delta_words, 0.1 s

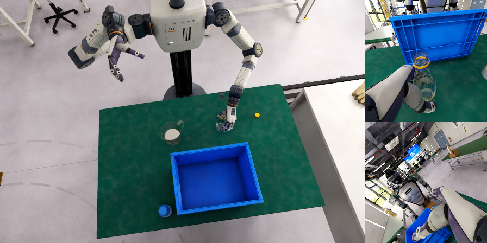R -238 678 525, 75 24 -62, -64 4 -77, 96, tips 15 -12 123, 21 106 124, 4 106 125, -13 107 122, -28 104 102. L 166 1273 519, -51 84 -17, -25 5 97, 67, tips 15 -6 125, 21 -88 126, 4 -88 126, -13 -87 122, -28 -88 109. Camera 1350, -5 92 39, 100 6 0

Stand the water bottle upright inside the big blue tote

R right 0 L up 14 away 1 tipaway 1 tipright 1 close 2t500500500i500500500m500501500r500499500l500500500
